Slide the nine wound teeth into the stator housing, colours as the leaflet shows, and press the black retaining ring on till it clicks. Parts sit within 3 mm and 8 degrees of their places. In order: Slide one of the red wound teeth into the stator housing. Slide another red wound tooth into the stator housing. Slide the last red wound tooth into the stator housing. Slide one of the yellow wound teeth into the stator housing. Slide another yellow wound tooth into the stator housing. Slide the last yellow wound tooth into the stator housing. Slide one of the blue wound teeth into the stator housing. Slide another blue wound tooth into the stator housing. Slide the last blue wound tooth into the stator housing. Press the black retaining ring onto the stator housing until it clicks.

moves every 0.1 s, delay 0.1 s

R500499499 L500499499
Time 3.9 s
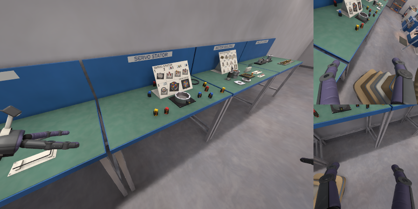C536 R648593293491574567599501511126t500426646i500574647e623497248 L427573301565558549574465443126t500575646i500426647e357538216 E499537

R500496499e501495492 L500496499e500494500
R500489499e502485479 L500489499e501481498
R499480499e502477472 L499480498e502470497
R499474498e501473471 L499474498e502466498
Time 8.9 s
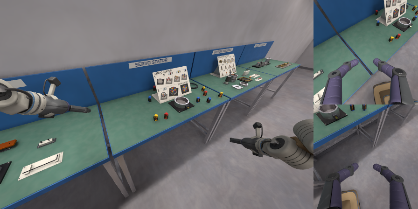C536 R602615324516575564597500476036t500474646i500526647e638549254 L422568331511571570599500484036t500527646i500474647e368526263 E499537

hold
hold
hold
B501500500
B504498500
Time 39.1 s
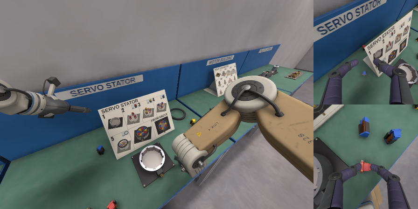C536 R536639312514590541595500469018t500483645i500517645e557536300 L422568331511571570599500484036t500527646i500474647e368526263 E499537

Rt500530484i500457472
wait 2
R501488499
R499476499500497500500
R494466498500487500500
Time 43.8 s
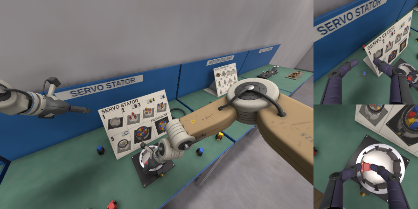C536 R489635309462590521548500587017t500483644i500517645e559538301 L422569331511571570599500484036t500527646i500474647e369526262 E499537

hold
hold
R501498499
Rt500528485i500456470
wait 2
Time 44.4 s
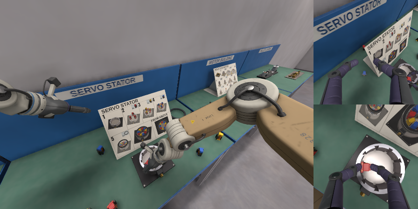C536 R489635309462590521548500587017t500483645i500517645e559538301 L422569331511571569599500484036t500527646i500474647e368526263 E499537

R501499499t500525488i500461476
Rt500511496i500482493
Rt500499500i500501500
Rt500497500i500502500
Rt500496500i500504500
Rt500492500i500507500
Rt500493501i500508501
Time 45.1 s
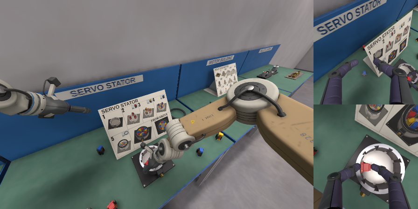C536 R489635309462590521548500587025t500479645i500521646e559538301 L422569331511571570599500484036t500527646i500474647e369526263 E499537

Ri500505501
hold
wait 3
R501489499 L495512502t500501500i500499500e494506493
R503480500500501500500 L489527506501501500500e489514486
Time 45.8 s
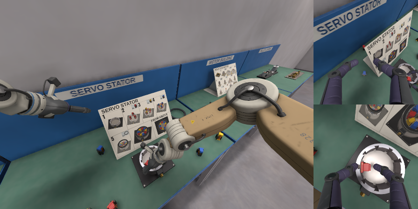C536 R489636309462590521548500587037t500473646i500527647e559538301 L422569331511571570599500484036t500527646i500474647e369526263 E499537

R509475507501503501500 L482542510502503499500e483527477
R518475517502506502500 L477553513503505499500
R530477530503511505500 L474559515504506499500
R538480538504515507500 L475557515505506500500
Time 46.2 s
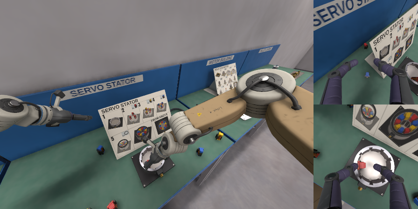C536 R493627312462589524552499585037t500473646i500527647e564531301 L416584335514570570598499481038t500528646i500473647e363535255 E499537

R533487531504513506500 L482540512504504500500
R522492521503509504500 L490525509503502500500
R515494514503507502500 L495517507503502499500
R514495513503506502500 L496517506
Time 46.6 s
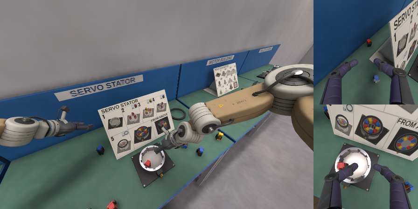C536 R505621325460585535566500575037t500473646i500527647e579529300 L409602341518567572597500475038t500528646i500473647e360544249 E499537

R514495512502506502500 L496516507502502500500
R514495512502506502500 L500516508502502500500e504496512
R517494516503507503500 L501519511502502499500e506486520
R528491528505512504500 L502529523503503499500e515486537
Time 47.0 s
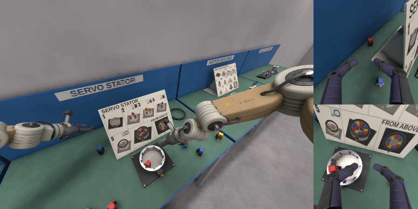C536 R510619331461583541572500569037t500473646i500527647e584529299 L407610345521565573596500472038t500528646i500473647e361546250 E499537

R538489538507516505500 L505540535503505500500e525502549
R537489537506513505500 L514540544504505500500e532516552
R528492527504508503500 L522535544504505499500e537526549
R516495514502504501500 L525525538e536525540
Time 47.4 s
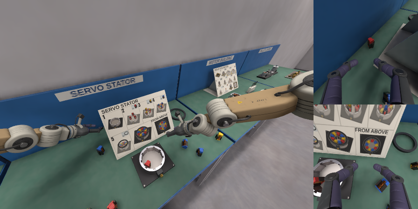C536 R523616345465577554584500555037t500473646i500527647e594530296 L410625358526562574594500467038t500528646i500473647e370545268 E499537

L523516529502502499500
L519510521
R500498498 L515507517
L513506515500499500500
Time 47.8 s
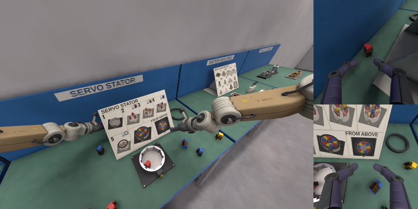C536 R527615348466576556585500552037t500473646i500527647e596530295 L417633371530560574593500463038t500528646i500473647e382553280 E499537

L513507515
L513506515
L512505513
L507501507
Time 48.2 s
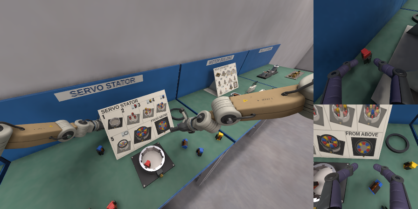C536 R527615348466576556585500552037t500473646i500527647e596530295 L423636378530560574593500463038t500528646i500473647e389558285 E499537

hold
hold
hold
L502507503500499500500
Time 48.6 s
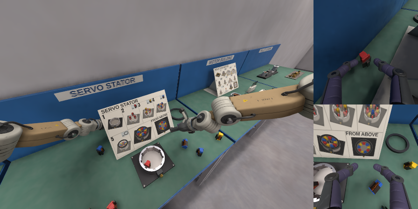C536 R527615348466576556585500552037t500473646i500527647e596530295 L425637381529560574593500463038t500528646i500473647e392559286 E499537

L504515506500497500500
L505517507
L503511506
L502505503
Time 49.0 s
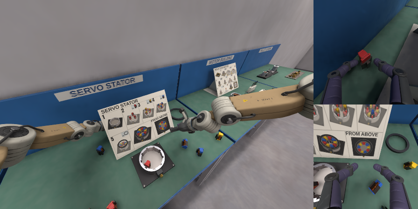C536 R527615348466576556585500552037t500473646i500527647e596530295 L426643384528560575594500466038t500528646i500473647e397564287 E499537

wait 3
L500498498
hold
hold
L501497497
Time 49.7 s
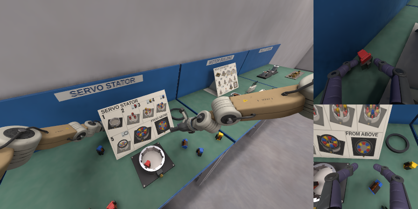C536 R527615348466576556585500552037t500473646i500527647e596530295 L426645385527560575594500466038t500528646i500473647e399566288 E499537

hold
hold
L500498499
Lt500493500i500506500
Lt500487500i500512500
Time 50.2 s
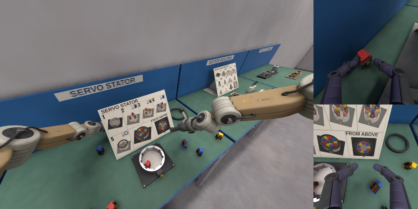C536 R527615348466576556585500552037t500473646i500527647e596530295 L426644384527560575594500466038t500528646i500473647e399566288 E499537

Lt500488500i500512500
Lt500493498i500510497
Lt500497497
Lt500491496i500514495
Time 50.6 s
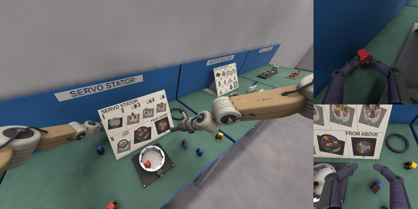C536 R527615348466576556585500552037t500473646i500527647e596530295 L426644384527560575594500466021t500518646i500481647e399566288 E499537

Lt500489497
Li500514496
Lt500489497i500516495
Lt500488496i500518494
Lt500487495i500519493
Li500520492
Lt500486494i500521491
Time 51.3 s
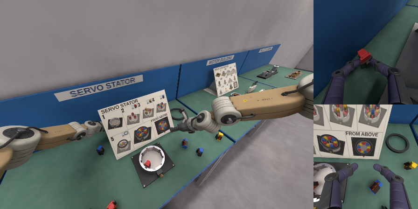C536 R527615348466576556585500552037t500473646i500527647e596530295 L426644384527560575594500466018t500517646i500482647e399566288 E499537

Lt500485494i500523491
Lt500484493i500524490
hold
L500496498t500483493i500525489
L497488496
L493481493
L490481488t500482492i500528487
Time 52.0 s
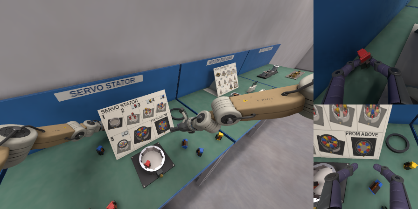C537 R527615348466576556585500552037t500473646i500527647e596530295 L425642384527560575594500466018t500517646i500482647e398565287 E499537

L488485483
L487490478500499500500t500479490i500532484
L485494474500497500500t500478490i500533483
L481495468500487500500t500478489i500534482
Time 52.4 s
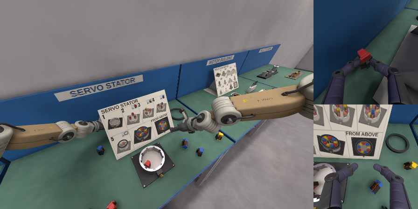C536 R527615348466576556585500552037t500473646i500527647e596530295 L420637377526560576594500467018t500516646i500482647e388558284 E499537

L479494463500477500500t500477489i500535481
L479493460500470500500t500476488i500536480
R501499499 L478495460499467500500i500537479
L477497461499466500500t500475487i500538478
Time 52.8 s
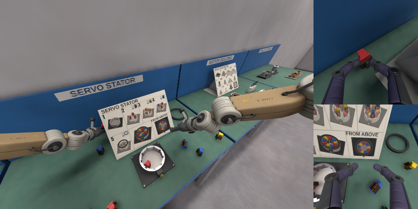C536 R527615348466576556585500552037t500473646i500527647e596530295 L410636362500560580600500500017t500516646i500482647e379555277 E499537

L477498463500466500500i500539477
L478499466500468501500t500474486i500540476
L480500469500471501500t500473486i500541475
L481504473500475501500i500542474
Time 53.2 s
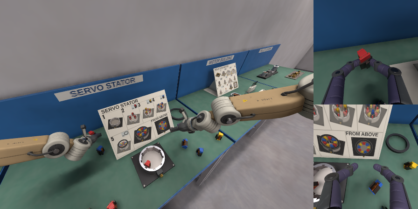C536 R527615348466576556585500552037t500473646i500527647e596530295 L400636347465561571590500544017t500516645i500482647e377559274 E499537

L481511476500480501500t500472485i500543473
L487516483500487501500i500544472
L495516491t500471484i500545471
L500511497t500470484i500546470
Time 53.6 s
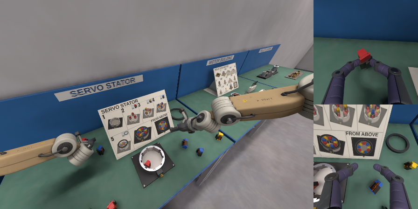C536 R527615348466576556585500552037t500473646i500527647e596530295 L393641339449561561577500564017t500516645i500482647e380572271 E499537

L501504499t500469483i500546469
Lt500469482i500547467
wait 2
L501499498
L501501499500500501500
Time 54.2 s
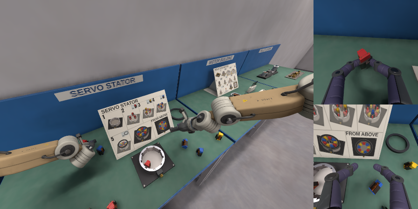C536 R527615348466576556585500552037t500473646i500527647e596530295 L393643339449561561577500564017t500516645i500482647e381572272 E499537

L502502499500500502500
L502502499500500503500
L502502498
L501500498500500501500
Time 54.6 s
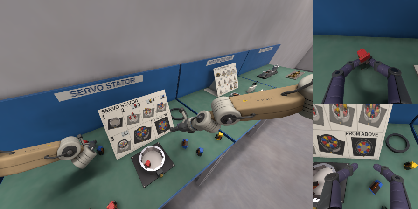C536 R527615348466576556585500552037t500473646i500527647e596530295 L393645339447559561577502564017t500516645i500482647e382573273 E499537

L501497499500500499500
hold
L500498499
hold
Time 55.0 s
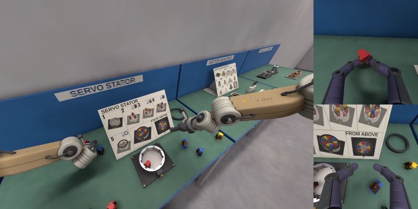C536 R527615348466576556585500552037t500473646i500527647e596530295 L393645339447559561577502564017t500516645i500482647e382573273 E499537

hold
hold
Lt500480491i500532483
Lt500496499i500506498
Lt500502500i500498500
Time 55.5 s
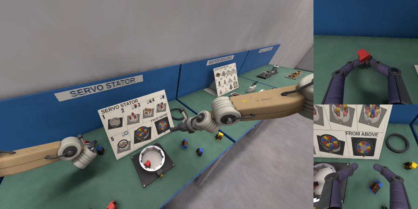C536 R527615348466576556585500552037t500473646i500527647e596530295 L393645339447559561577502564017t500516645i500482647e382572273 E499537

Lt500504500i500496500
Lt500508500i500493500
Lt500509500i500493499
Lt500506500i500496499
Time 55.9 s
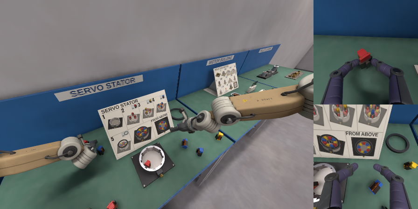C536 R527615348466576556585500552037t500473646i500527647e596530295 L393645339448559561577502564030t500523646i500476647e382572273 E499537

Li500499500
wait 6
L501498499
hold
hold
L502489499
L502479499
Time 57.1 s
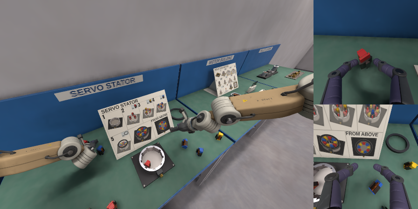C536 R527615348466576556585500552037t500473646i500527647e596530295 L393645339448559561577502564036t500527646i500474647e382572273 E499537

L501472499499501499500
L500472499499503499500
L498476499497513498500e477474489
L497482498494523496500e462449481
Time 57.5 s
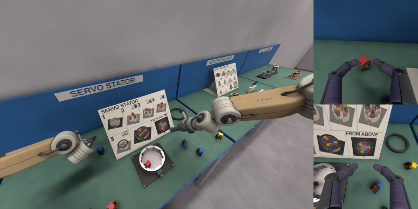C536 R527615348466576556585500552037t500473646i500527647e596530296 L393635339450561561578502562036t500527646i500474647e380575269 E499537

L495486496491529495500
L495486495490532495500
L495486495491533495500
L494488495491532496500
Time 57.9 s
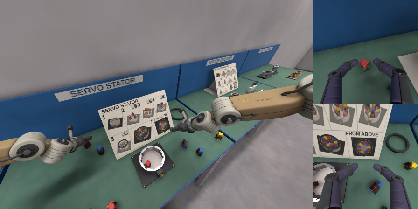C536 R527615348466576556585500552037t500473646i500527647e596530295 L392631339473569567593503535036t500527646i500474647e365557258 E499537

L494491496493525498500
L495494497495517499500
L497497497496512499500
L497498497496511499500
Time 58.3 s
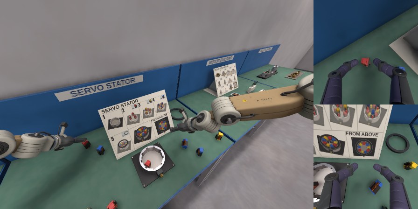C536 R527615349466576556585500552037t500473646i500527647e596530296 L391627337502577563600501495036t500527646i500474647e361551249 E499537

L498498497497510500500e500494502
L499498497497510500500e500485506
L499503500497509500500e503479515
L499509504497509500500e507479523
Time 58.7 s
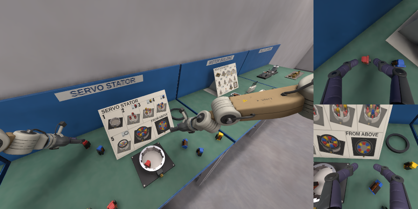C536 R527615349466576556585500552037t500473646i500527647e596530296 L390627336510580559598500482036t500527646i500474647e360548249 E499537

L498510504498506501500e507487521
Le504494511
hold
hold
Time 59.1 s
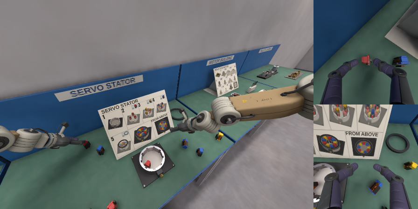C536 R527615348466576556585500552037t500473646i500527647e596530295 L389631338516582555596500472036t500527646i500474647e362542254 E499537

L501500499
L502509503
L502517506500499500500
L502518506
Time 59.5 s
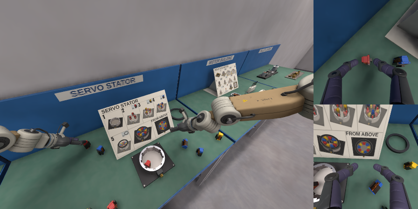C536 R527615349466576556585500552037t500473646i500527647e596530296 L389632338516582555596500472036t500527646i500474647e363542256 E499537

L502513504
L502506501
hold
hold
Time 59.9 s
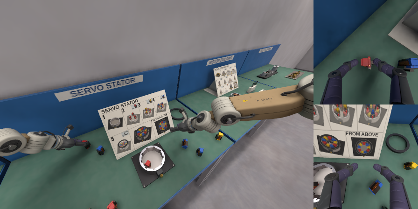C536 R527615348466576556585500552037t500473646i500527647e596530295 L390639340516582555596500473036t500527646i500474647e365545260 E499537

hold
Lt500495500i500507499
Lt500489500i500512499
Lt500489500i500511500
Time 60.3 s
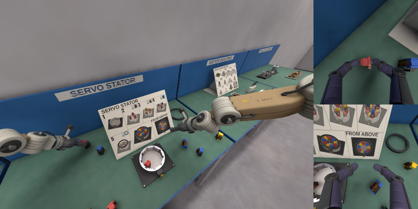C536 R527615349466576556585500552037t500473646i500527647e596530296 L390639340515582555596500473030t500524646i500477647e365545260 E499537

Lt500493498i500512497
Lt500483492i500527487
L501499499t500472484i500541473
Lt500470483i500543471
Lt500469483i500544471
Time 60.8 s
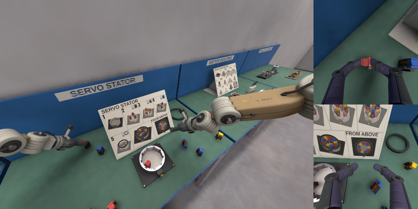C536 R527615349466576556585500552037t500473646i500527647e596530295 L390639340515582555596500473017t500517645i500483646e365545260 E499537

hold
hold
L501486499
L503474497
L512461492500502500500
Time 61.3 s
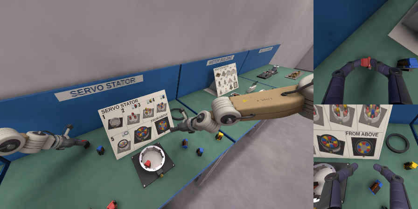C536 R527615348466576556585500552037t500473646i500527647e596530295 L390636340515582555596500473017t500517645i500483646e365544259 E499537

L523455483500505500500
L536461473500509500500
L547472465500511500500
L554485462499512500500
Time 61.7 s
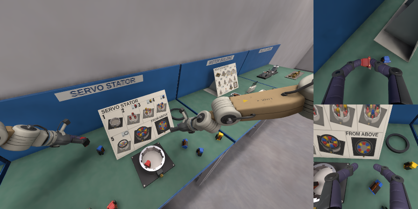C536 R527615348466576556585500552037t500473646i500527647e596530295 L398622334519582554594500467017t500517645i500483646e361539251 E499537

L557492464499513500500
L562495470500514500500
L564497479500513500500
L568497490499513499500
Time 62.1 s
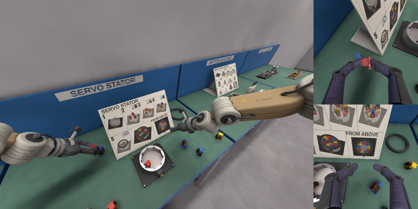C536 R527615349466576556585500552037t500473646i500527647e596530296 L424618319529582550586501449017t500517645i500483646e362538253 E499537

L568497501499513499500
L566497512500513500500
L565497520500512500500e549493553
L563497526500512499500e552493546
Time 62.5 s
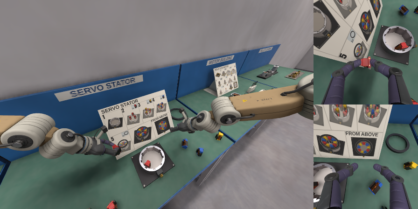C536 R527615349466576556585500552037t500473646i500527647e596530296 L451618321537582543576501434017t500517645i500483646e375536274 E499537

L560497530500512499500e551496537
L559497532500513500500e554498532
L559496532501513500500e556499527
L558496532501512499500
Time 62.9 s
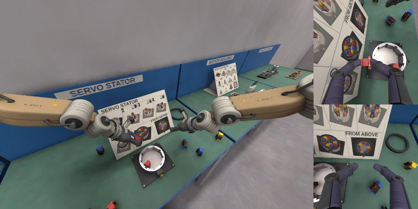C536 R527615348466576556585500552037t500473646i500527647e596530295 L477618333544583535563500422017t500517645i500483646e397534291 E499537

L556496532501510499500
L547496528501506500500
L536497521501503500500
L519497512
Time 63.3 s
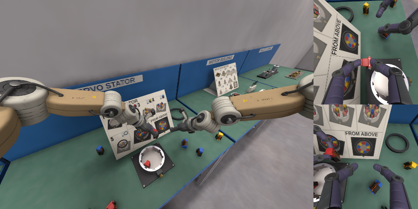C537 R527615348466576556585500552037t500473646i500527647e595530295 L499618345548583529553500415017t500517645i500483646e419535298 E499537

L505497504
hold
hold
hold
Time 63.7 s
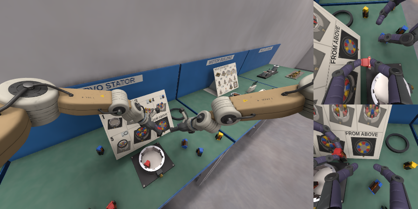C536 R527615348466576556585500552037t500473646i500527647e595530295 L502617347548582530552500415017t500517645i500483646e425536298 E499537

hold
L498499499
L497499499
hold
hold
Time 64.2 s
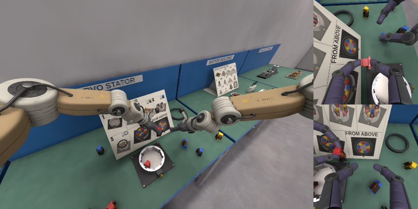C536 R527615348466576556585500552037t500473646i500527647e595530295 L501618347548582530552500415017t500517645i500483646e425536298 E499537

L499498499
hold
B500499502
B498494507
B496487516
L501498498 B495479526
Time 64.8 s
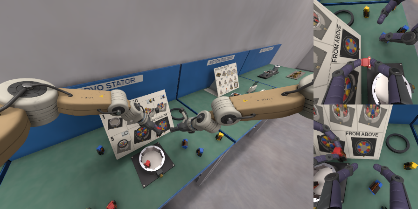C537 R527615348466576556585500552037t500473646i500527647e596530295 L502618347548582530552500415017t500517645i500483646e425536298 E499537

B493472535
B492465544
B491459552
B489453559
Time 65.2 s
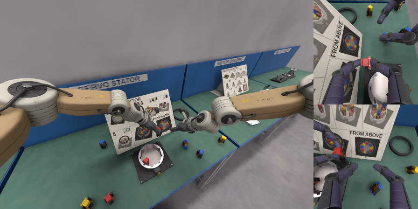C536 R527615348466576556585500552037t500473646i500527647e596530295 L502618347548582530552500415017t500517645i500483646e425536298 E499537

B488448566
B488444571
B487439576
B487436580
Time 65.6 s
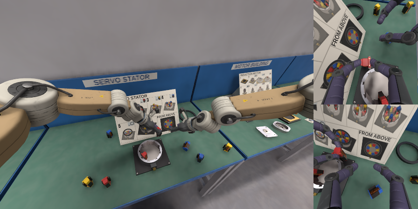C536 R527615348466576556585500552037t500473646i500527647e596530295 L502618347548582530552500415017t500517645i500483646e425536299 E499537

B487435581
B486434583
B486433584
B486433583
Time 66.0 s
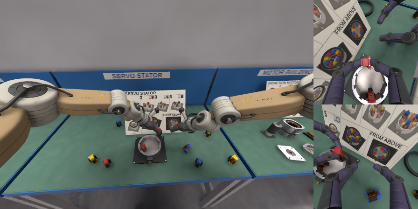C536 R527615348466576556585500552037t500473646i500527647e595530295 L501618347548582530552500415017t500517645i500483646e425536298 E499537

B487434582
B487437579
B487440575
B488446568
